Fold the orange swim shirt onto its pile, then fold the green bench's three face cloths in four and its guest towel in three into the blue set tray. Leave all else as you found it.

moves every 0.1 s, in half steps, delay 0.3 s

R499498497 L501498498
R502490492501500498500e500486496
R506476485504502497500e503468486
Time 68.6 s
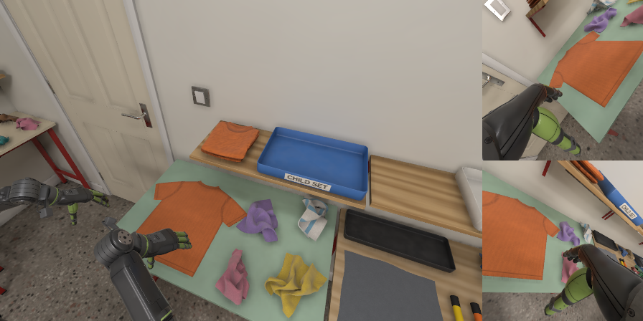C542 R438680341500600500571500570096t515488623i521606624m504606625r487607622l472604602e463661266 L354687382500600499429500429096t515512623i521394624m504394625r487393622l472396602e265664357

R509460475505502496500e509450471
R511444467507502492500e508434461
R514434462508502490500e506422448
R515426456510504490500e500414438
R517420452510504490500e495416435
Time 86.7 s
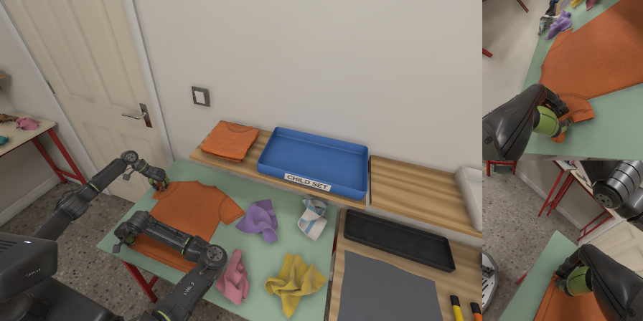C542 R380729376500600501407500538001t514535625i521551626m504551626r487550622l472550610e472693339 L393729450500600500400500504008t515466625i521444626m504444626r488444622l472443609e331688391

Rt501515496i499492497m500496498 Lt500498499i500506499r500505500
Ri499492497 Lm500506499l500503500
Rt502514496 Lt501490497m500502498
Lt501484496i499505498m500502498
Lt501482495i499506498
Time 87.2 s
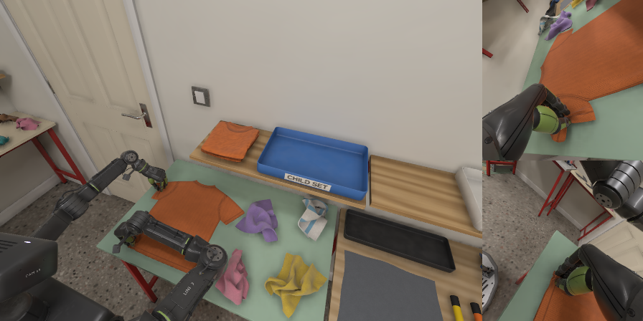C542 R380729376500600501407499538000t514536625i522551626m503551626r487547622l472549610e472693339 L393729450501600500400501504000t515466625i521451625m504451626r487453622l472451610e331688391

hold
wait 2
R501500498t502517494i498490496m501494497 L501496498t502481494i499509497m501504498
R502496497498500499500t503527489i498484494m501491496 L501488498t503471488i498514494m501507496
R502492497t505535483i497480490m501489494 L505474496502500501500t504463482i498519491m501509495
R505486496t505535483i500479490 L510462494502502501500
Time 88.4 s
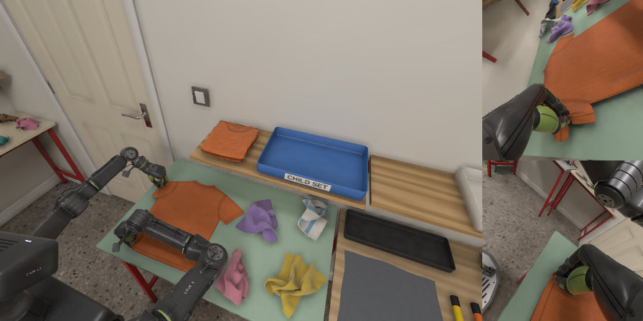C542 R382727375500600500407500538000t515538625i521551626m502548625r488547622l472549610e473691339 L396722449500600501400500506000t514462625i520448626m504449626r487453622l472451610e332685392

R517486491 L539472483505508498500
R518488492 L542476482505508498500
R518490492 L542480482505508498500
R518490492500498500500 L545484481505508498500
R517492491 L545488481505508498500
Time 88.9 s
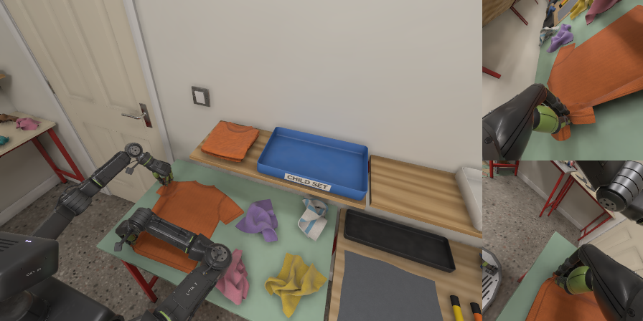C542 R385723374500600500407500537000t515538625i522552626m502548625r488547622l472549610e476690337 L405713445501600505401500512000t515462625i521448626m504449626r487453622l472451610e337682392

R517494491 L542492482505508498500
R517496491 L537494484504506500500
R513496493 L528496486504506500500
R509498496 L519498490
R505498496 L510500494
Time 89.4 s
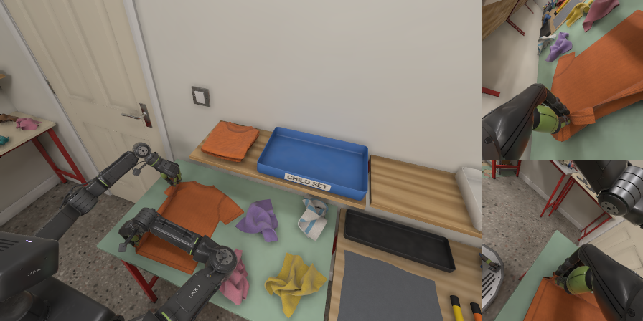C542 R390721372500600500407500536000t515538625i522552626m502548625r488547622l472549610e480689335 L417711441503599510402501519000t515462625i521448626m505449626r487453622l472451610e344681392

hold
hold
hold
hold
hold
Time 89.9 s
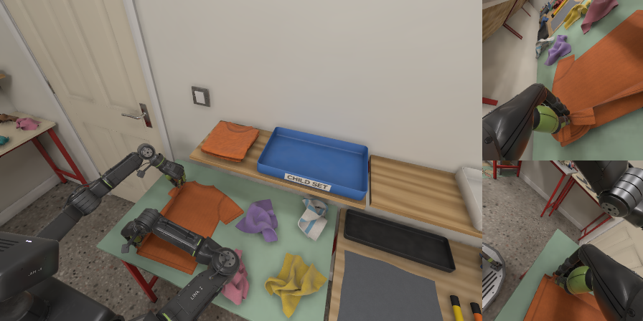C542 R392721371500600500407500536000t515538625i522552626m502548625r488547622l472549610e481689334 L421711440503599511402501521000t515462625i521448626m505449626r487453622l472451610e346681392

R498498499
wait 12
R502496497 L506494494503502499500
R505496496 L514492492503504499500
R510494494 L522496489503506499500
R513496493500498500500 L528500486505506498500
R516498493 L534504485505506498500e517496498
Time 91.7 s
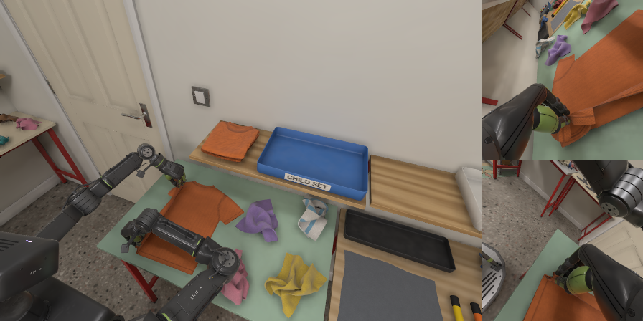C542 R392721371500600500407500536000t515538625i522552626m502548625r488547622l472549610e482689334 L422710439504599512403501523000t515462625i521448626m505449626r487453622l472451610e346681392

R516502493 L538508482505508498500
R516504493 L538512485505508498500
R516504493500498500500 L537516484504506500500
R514506492 L534520485504506500500
R514508492 L531524485505506498500
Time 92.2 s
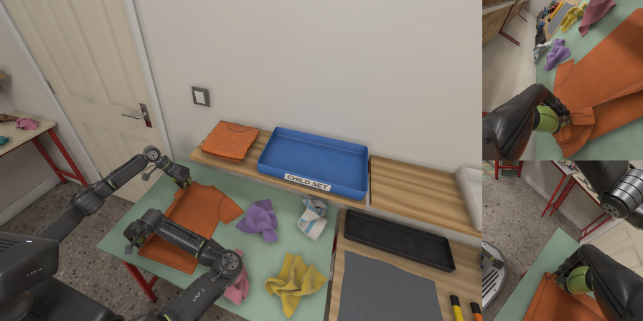C542 R396721370500600500406500535000t515538625i522552626m502548625r488547622l472549610e485690331 L431712436506599516404501529000t515462625i521448626m505449626r487453622l472451610e352681390

R513510493 L525530489504504497500
R509512496 L522532489503504499500
R505512496 L516532493503504499500
R505512496 L512530495
R502510497 L505524496
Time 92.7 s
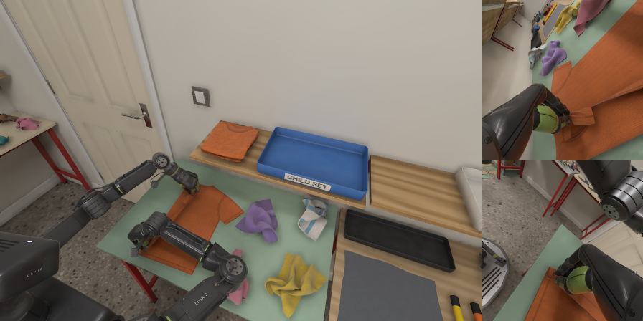C542 R399723368500600500406500535000t515538625i522552626m502548625r488547622l472549610e488691328 L438719433507598519406500533000t515462625i521448626m505449626r487453622l472451610e357684388

R499506497 L502516497
L499508497
hold
hold
hold
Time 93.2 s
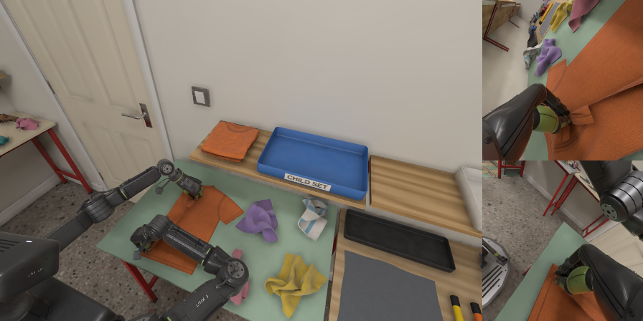C542 R400726368500600500406500535000t515538625i522552626m502548625r488547622l472549610e488693327 L441726432508598520406500535000t515462625i521448626m505449626r487453622l472451610e358687387

hold
R501498498
R504498497t503528486i498483492m502495497r500503500l499503500 L504498497t504470486i499516493m500506496r500497500l499497500
R507498495t501509495i499501499m501506500r499512501l498512501 L510498494t501490495i500500498m499493499r499487501l498487501
R514500492t500488499i500514500m501520501r498523502l499523501 L517498491t500513499i500483499m499479501r499478500l499475501
R517500491502500501500t500482500i500517500m501523501r500520500l500518500 L519498490t499521500i499479499m500484500r500478500l500480500
R516498493t500479501i500516499m502518500l501509499 L517498491t500524501i499479499m501486499
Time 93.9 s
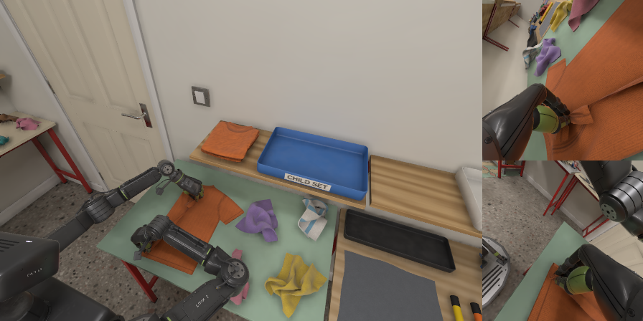C542 R401726367500600500406500535000t515539624i520553626m503549625r487551622l471553610e489693327 L442726432508598520406500535000t515461624i522447626m504447625r487449622l471447610e359687387

R510498494t500490501i500510499m501508500r501506498l502506499 L511498492t500512500i499490500m500493499r501492499l502493499
R505498496 Lt500503500i500498500m500495500l501495499
Rt500501500i500501500 L501498498t500499500
Rt500501500
hold
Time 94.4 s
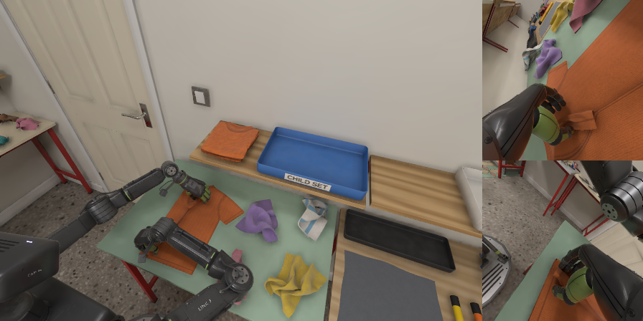C542 R404726366500600501406499535037t515520624i521573625m504573625r487573621l473574610e492693323 L446726430507598520406500535042t515482624i521425625m504426625r488425621l472423609e362687386

R501500498 L499496497
R505502496 L505498496499498502500
R510502494 L511500492499496502500
R517502491499500497500 L518502487502492501500
R522502489 L523502483502490501500
R525500489500502500500 L526500482500492500500
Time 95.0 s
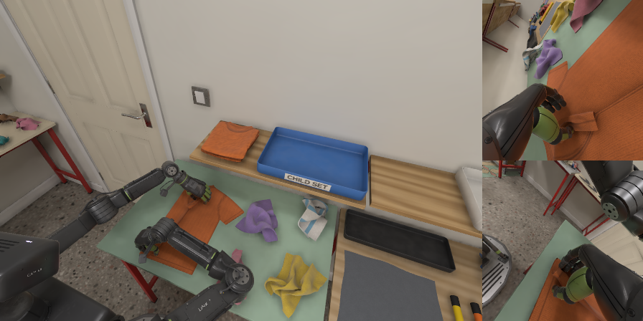C542 R405727365500600500406500535036t515521624i521572625m504573625r487573621l473575610e493693322 L447726430507598519406500534041t515481624i521425625m504425625r488425621l472423609e364686385

R525498489 L528500483500492500500
R524498490500504500500 L527500485500492500500
R522500489e519490478 L525498484501492498500
R519500490e515490481 L518498487501492498500e508494498
R515498494500502500500 L515498490e508488498
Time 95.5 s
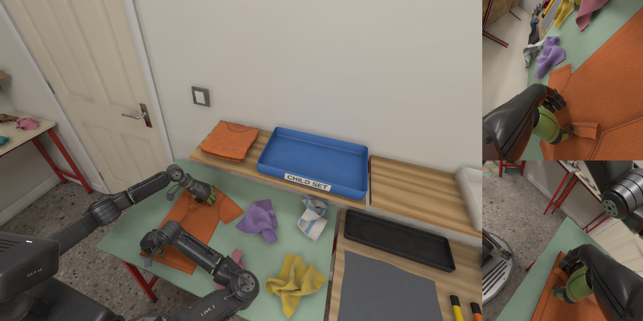C542 R412727363500600500407500536036t515521624i521572625m504573625r487573621l473575610e497693316 L454727426504598520403499526041t515481624i521425625m504425625r488425621l472423609e368687384

R506498497 L507496495500498500500
hold
hold
hold
hold
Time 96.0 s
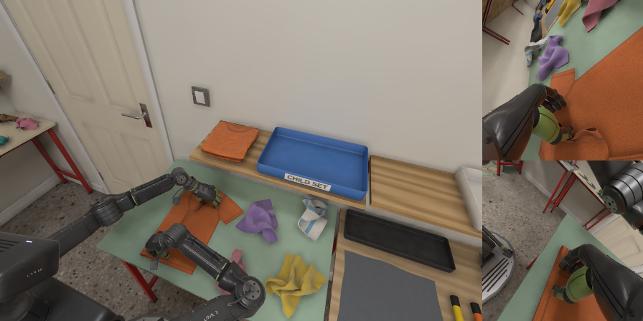C542 R416728361500600500407500538036t515521624i521572625m504573625r487573621l473575610e500692313 L458727424504598520402499522041t515481624i521425625m504425625r488425621l472423609e370685383

hold
R496498500 L496498500
hold
hold
hold
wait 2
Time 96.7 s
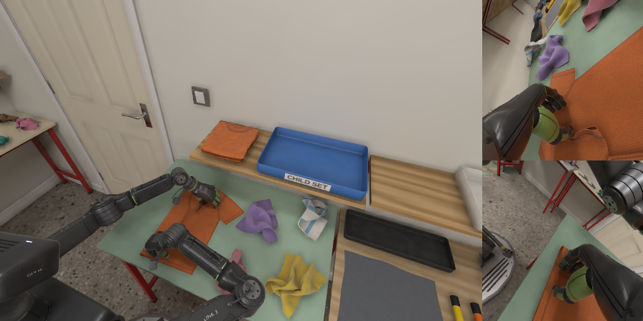C542 R416727361500600500407500538036t515521624i521572625m504573625r487573621l473575610e500692313 L458727424504598520402499522041t515481624i521425625m504425625r488425621l472423609e369685383

L499498497
R504498497 L504496493501496498500
R513498493500502500500 L510496490501494498500
R519498490500504500500 L517496486500490500500e504488497
R525496489500506500500 L522494480500486500500e506480501
R526488490500508500500 L520488477501484498500e500482504
R524478490500508500500 L513480473501486498500e496484507
R522470494500508500500 L503472474500486500500
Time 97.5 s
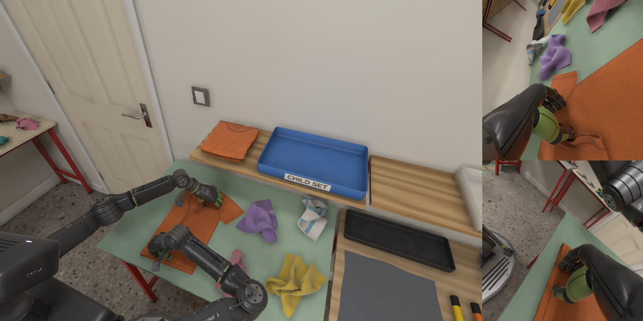C542 R420727360500600500408500540036t515521624i521572625m504573625r487573621l473575610e502691309 L461727421503598521401500514041t515481624i521425625m504425625r488425621l472423609e370683383

R521468496499510497500 L498468476498486499500
R523466497499510497500 L488466480497488498500
R523466497500512500500 L481466485496490500500
R522466498500512500500 L477464487496490500500
R520468497500512500500 L478464486494490499500
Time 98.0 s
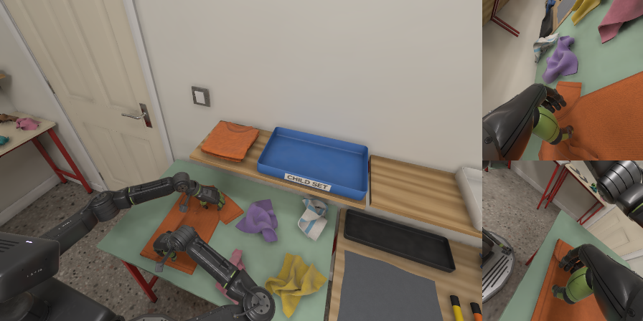C542 R427720358501600500412501548036t515521624i521572625m504573625r487573621l473575610e506687304 L463721414501598520400501501041t515481624i521425625m504425625r488425621l472423609e366679386

R520470497500512500500 L477468487494490499500
R518472496500510500500 L481470489496492500500
R513478498500506500500 L484476491497494501500
R507484499500506500500 L488482493497496501500
R504490500
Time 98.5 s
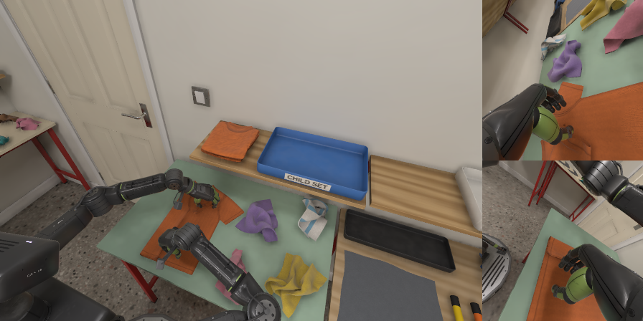C542 R433712358500600500418500557036t515521624i521572625m504573625r487573621l473575610e509682299 L457712411500599515400501492041t515481624i521425625m504425625r488425621l472423609e360676388

hold
hold
hold
R513500498t500504500i500499500m500499500r500497500l500497500 L484496496497500501500t500495500i500504500m500505500r500504500l500505500
R531498499498502499500t501512498i500495499m500497499 L468494491494502499500
R548498500498506499500t500505499i500498500m500498500 L450494488490504497500t500495500i500504500m500505500r500504500l500505500
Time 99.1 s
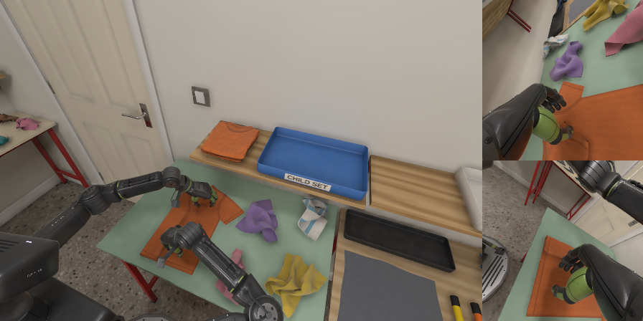C542 R434710358500600500420500559036t515521624i521572625m504573625r487573621l473575610e509681298 L456710411499599514400500491041t515481624i521425625m504425625r488425621l472423609e359675389

R564498501501506498500t501512497i500494499m500496499 L437496486488506498500t500496500i500504500m500505500r500504500l500504500e439504514
R577498502501506498500t499499500i500501500m499500500 L425494483487506499500t500496500i500504500r500504500e431508512
R587498500500508500500t499494501i500501500m500499500 L423492478486508501500i500502500m500501500e432512508
R589498501500510500500i500502501 L442498456488512500500t501488497i500506499m500503499e445512504
R586500507500508500500 L465502435493516501500t500497500i500502500m500501500
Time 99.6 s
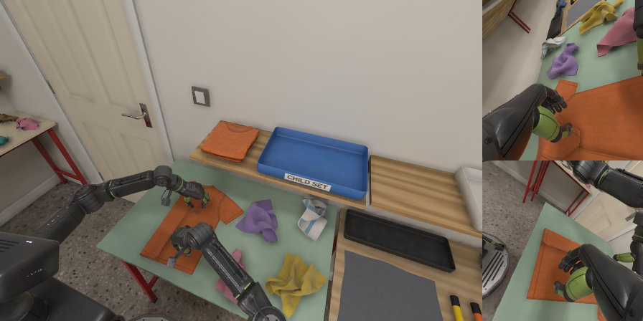C542 R447710358500600500422500562021t516532622i521567624m504569625r487570621l473572610e513680287 L444710408500600507400501494028t515475624i521431625m504433625r488431621l472430609e345677392

R570506530498506499500 L479502422497520501500t500492498i500505499m500503499
R556510556499506497500 L485504416499520502500t499506502i500498501m500499501
R544514573501506498500 L487506417500520500500
R542516576501506498500e489506556 L487506417498520499500t500506501
R542516576500506500500 L491506417498520499500i500499500m500499500
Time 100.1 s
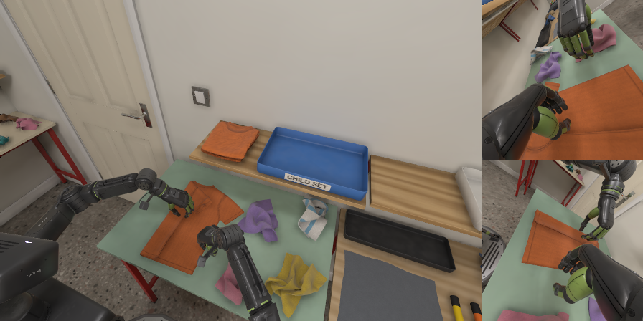C542 R470712364500600500427500568029t515524624i521569625m504569625r487570621l473572610e513680281 L433710390500600500400500509016t515467623i521437625m504436625r488433621l472431609e336680393

R542514576501506498500 L501512420499518502500
R530520578501504498500 L519524428499516502500
R516524582 L536532435500514500500
R505526585501502498500 L541536438500512500500
R499526584 L542536441498510499500e551518490
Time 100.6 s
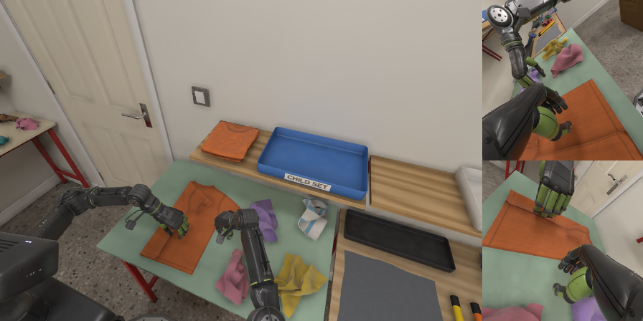C542 R481716382500600499430501571029t515524624i521569625m504569625r487570621l473572610e509683297 L432713371500600500403500525024t515473624i521434625m504434626r488433621l472431609e338683392

R498524577 L538534444498508499500e547514490
R498520570 L534530451501508498500
R498514554 L527522460501508498500
R496510539 L518514471
R498504520 L507508483500502500500
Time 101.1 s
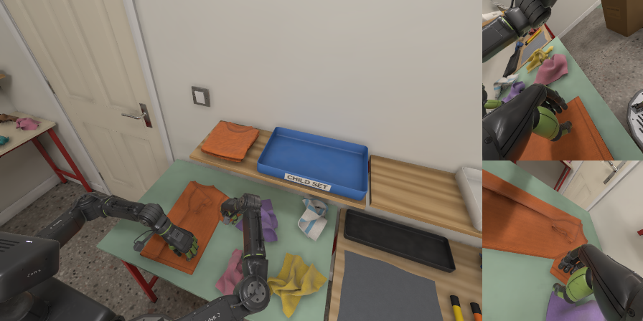C542 R484724406500600499431501572029t515524624i521569625m504569625r487570621l473572610e499685317 L444724354500600500406500535024t515473624i521434625m504434626r488433621l472431609e352688389

hold
L498498499
hold
R497500501
R497506501 L497504501
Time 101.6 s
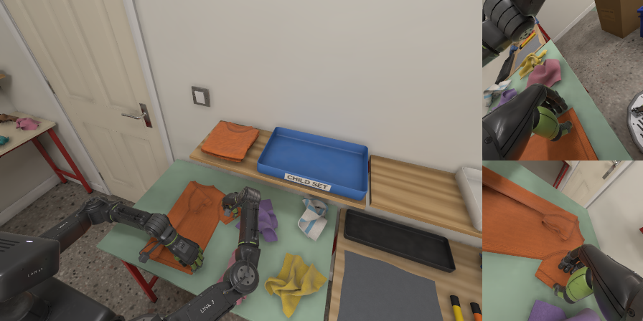C542 R484726411501600499431501572029t515524624i521569625m504569625r487570621l473572610e495685323 L446726350500600500407500537024t515473624i521434625m504434626r488433621l472431609e355689388

R496510500502500501500 L496512500
R498514499 L495516502
R498514499 L496516500501500498500
R498510499 L497512501
R497504498 L497506501
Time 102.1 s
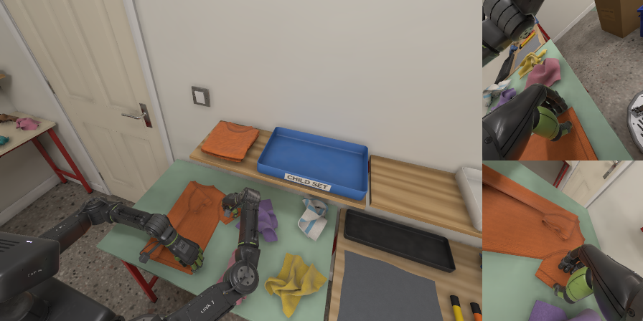C542 R484729412500600500431500572029t515524624i521569625m504569625r487570621l473572610e495686322 L446728350500600500407500538024t515473624i521434625m504434626r488433621l472431609e354691388

R498506499 L497506501
Rt501500501m500501501
Ri501501500
L497504501
Ri501502500
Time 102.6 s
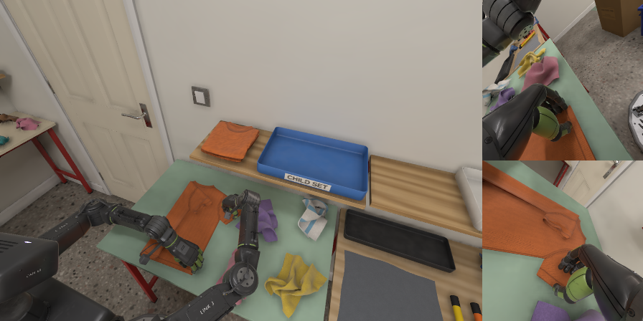C542 R484730412500600501431499572029t515524624i521568625m504569625r487570621l473572610e495687323 L446729350501600500407501538024t515473624i521434625m504434625r488433621l472431609e354692388

Rm499501500
Lt499500501
Ri500501501
Rt500506500i499497500m500496500r500496500l500496500 Lt500496501i500505500m500505500r500504500l501505500
R496506500i499496500 L496504500t500494500
R495504502t500506500i500495500m500495500r500495500l500495500 L493504501t500493500i500505500m500506500r500504500l500505500
R494504503t500506500i500495500m500495500r500496500l500494500 L492504502t500492499i500505500m500506500r500504500l500505500
R494504503t500506500i500495500m500495500r500496500l500494500 L492504502t500493499i500505500m500506500r500504500l500505500
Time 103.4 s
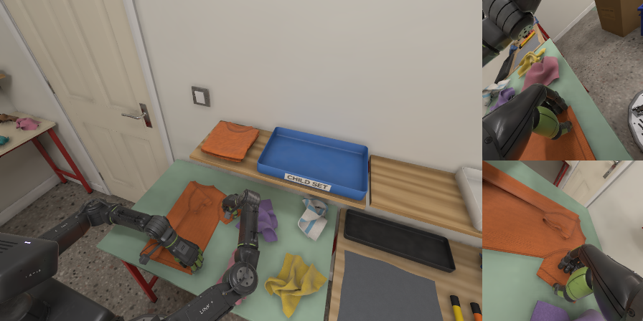C542 R484729412500600501431500572025t515527625i521567625m504566625r487567621l473569610e494686323 L446729350500600500407500538019t515471625i521437625m504437626r488436621l473434609e354691388

R492504502t500506500i500495500m500495500r500495500l500494500 L492504502t500493500i500506500m500506500r500504500l500505500
R492504502t501507499i500495500m500495500r500495500l500494500 Lt500495500i500506500m500506500r500504500l500505500
R493504505t501507499i500495500m500495500r500495500l500494500 L493502501t500495500i500506500m500506500r500504500l500505500
R493504505t501506500i500495500m500495500r500495500l500494499 L492504502t500493499i500507499m500506499r500504500l500505500
Rt500504500i500495500m500495500r500495500l500494499 Lt500493499i500507498m500506499r500504500l500505500
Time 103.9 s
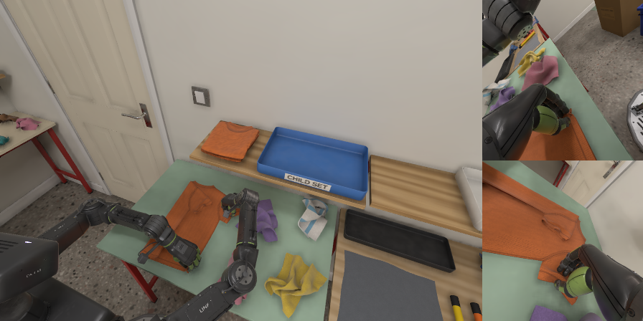C542 R482730413500600500431500572008t514535625i521559625m504558625r487559621l472559610e493686324 L444729351500600500407500537001t515462625i521445626m504447626r488442621l472443609e352691388

Rt500505500i500495500m500495500r500495500l500494500 Lt500495499i499505498m500502499r500507500l500506500
Rt500508500i500494500m500494500r500495500l500495500 Lt501492497i499507498m501504498r500508500
Ri500493499m500494500r500495500 Lt501487495i499509497m501505497
Rt501505498i500495499m501498499r500495500 Lt501487495
Rt501513496i499492497m501495498 Li499509497
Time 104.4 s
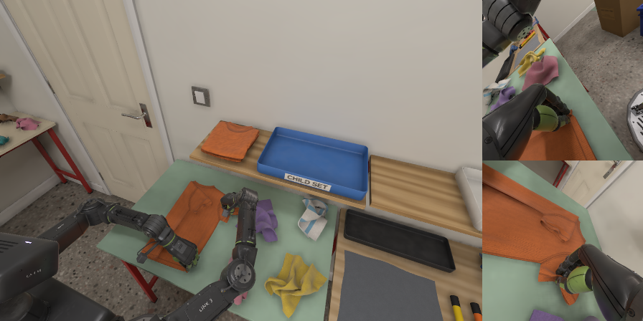C542 R482729414500600501431500572000t515539626i521553626m503551626r487552622l472550609e493686325 L444729351501600500407501538000t515460625i521447626m504449626r488452622l472451609e352692388

Rt501518495i499490497m501494498
Rt501519495
Rm500494497
hold
hold
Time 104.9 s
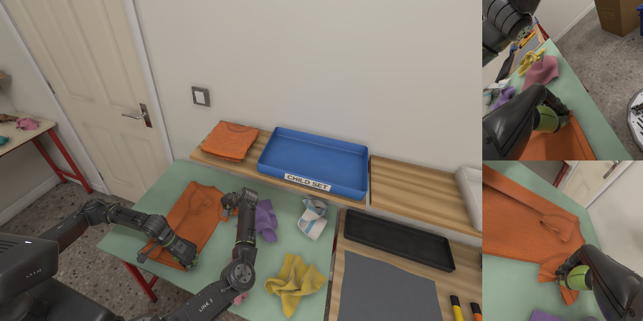C542 R481729414500600501431500572000t515539626i522551626m504550627r487548622l472549609e493686325 L444729351501600500407501538000t515461625i522448626m504450626r488453621l472451609e352692388

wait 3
R499500497504500497500t502522493i498489496m501493497 L496500500t501483494i499510496m500505498
R497494498508500493500t503532487i498484493m502491495 L496498500t503473489i498515494m500508496
R492484498513500489500t505540481i497479490m502488494 L496492500499500502500t504465483i497520491m501510495
R488474498518498487500t505540481i499478490 L496486500
R479468500522498485500t505540481 L494484499t504466483m501510495
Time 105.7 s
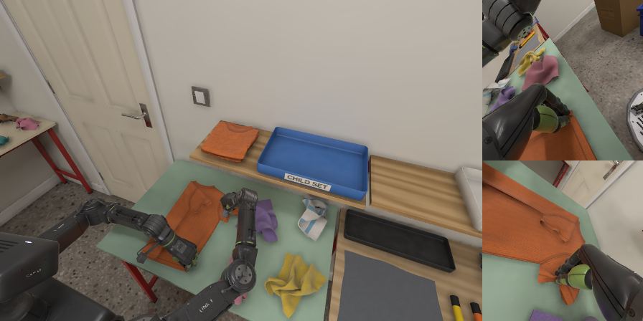C542 R481729414502600503431499572000t514540626i519552626m503549626r487547622l472549609e494687323 L443729351500600500407500538000t515460625i522448626m504450626r488453621l472451609e352691388

R473468503525498484500 L491484500
R464470507525498484500 L490484501
R458472509522498485500 L489484503
R455474511518496489500 L488486505
R455476516510492494500 L486486504500498500500
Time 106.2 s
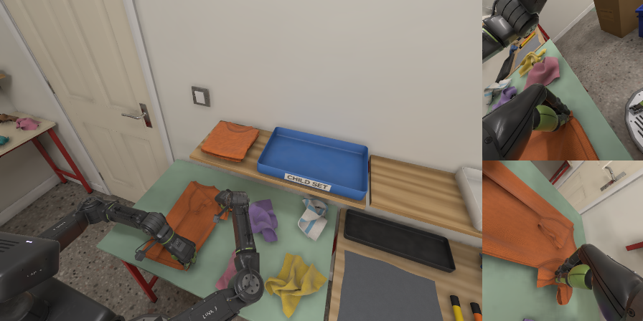C542 R476722416516596523429495570000t516541626i522551626m505549627r487547622l472549609e499687317 L442726351500600500407500538000t514457624i522449626m502450626r488453621l472451609e351690389

R452480517505490496500 L486488504
R452484517504490497500 L486490504
R450488516503490499500e481492526 L484492505
R451490518503492499500 L482494504
R451496518501492498500 L482498504500498500500
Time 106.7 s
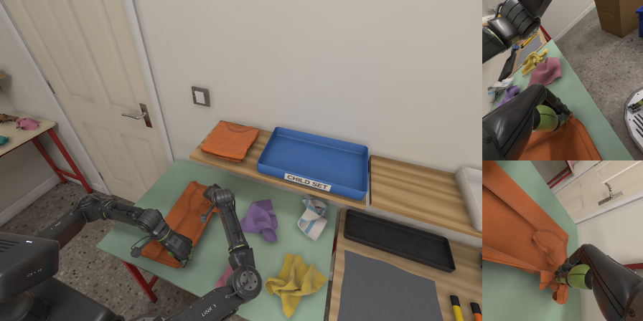C542 R463716421520592534424493564000t516542626i522552626m505549627r487547622l472549609e496686321 L439723353500600499407500537000t514456624i522449626m502450626r488453621l472451609e348688390

R449500517501490498500 L484502505
R451504518500490500500 L485504506
R454508518497490501500 L486506504
R455516516493490501500 L487508502
R458520518487492502500 L488510500502498501500
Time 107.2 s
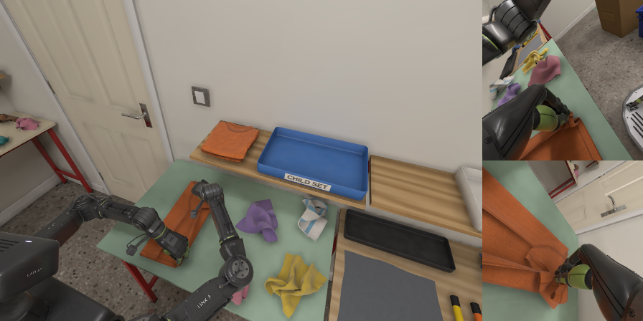C542 R450717427517592535418494557000t516542626i522552626m505549627r487547622l472549609e490685328 L435723355500600499407500536000t514456624i522449626m502450626r488453621l472451609e344688390

R466526515483494502500 L493512501
R475528511483494502500 L495512502
R485524506487494502500 L496508500
R493518501489496503500 L498504499
R497510498495498502500 L499502497
